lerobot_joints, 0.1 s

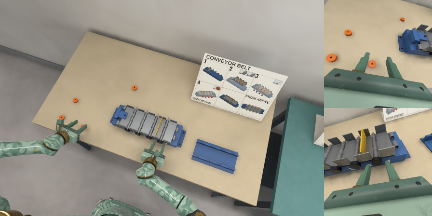R joints 63 33 -90 105 24 -85 -66, 566 -119 50, 84 1 -54, 0 -100 0, 42. L joints 94 67 -121 119 24 -51 -75, 520 311 81, 76 -7 -64, -9 -100 0, 48. Torso joints 350. Base. Camera 326 -229 1219, 35 13 -93, 34 -94 0
{"right_j1.pos": 62.7, "right_j2.pos": 32.6, "right_j3.pos": -89.6, "right_j4.pos": 104.6, "right_j5.pos": 24.0, "right_j6.pos": -85.1, "right_j7.pos": -65.5, "right_grip.pos": 38, "left_j1.pos": 93.7, "left_j2.pos": 67.4, "left_j3.pos": -120.8, "left_j4.pos": 119.4, "left_j5.pos": 24.5, "left_j6.pos": -51.3, "left_j7.pos": -75.5, "left_grip.pos": 44, "t1.pos": 349.9, "forward.pos": 0.0, "left.pos": 0.0, "turn_left.pos": 0.0}

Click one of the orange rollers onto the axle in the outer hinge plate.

{"right_j1.pos": 62.6, "right_j2.pos": 33.6, "right_j3.pos": -89.4, "right_j4.pos": 107.9, "right_j5.pos": 25.0, "right_j6.pos": -88.1, "right_j7.pos": -64.5, "right_grip.pos": 38, "left_j1.pos": 88.1, "left_j2.pos": 63.3, "left_j3.pos": -119.2, "left_j4.pos": 114.4, "left_j5.pos": 21.2, "left_j6.pos": -54.5, "left_j7.pos": -67.7, "left_grip.pos": 44, "t1.pos": 350.2, "forward.pos": -0.1, "left.pos": 0.0, "turn_left.pos": 0.0}
